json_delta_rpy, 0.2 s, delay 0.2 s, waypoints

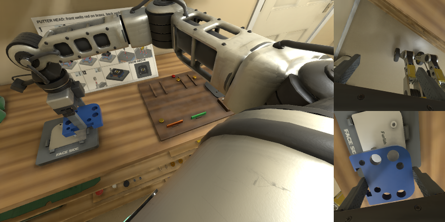R 482 -38 83, -1 1 -100, 93 -36 -1, 86. L 311 341 224, 0 0 -100, -7 -100 0, 110. Base. Head -44 51. Camera 95 -53 434, 46 -43 -78, -69 -72 0

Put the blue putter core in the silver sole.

{"right": {"position": {"x": 27.6, "y": 62.6, "z": -12.6}, "rotation": {"roll": -0.2, "pitch": -0.3, "yaw": -1.3}, "grip": 0.69}, "left": {"position": {"x": -0.1, "y": 0.1, "z": -0.1}, "rotation": {"roll": -0.1, "pitch": 0.0, "yaw": 0.0}}, "head": {"pan": 0.2, "tilt": -0.1}}
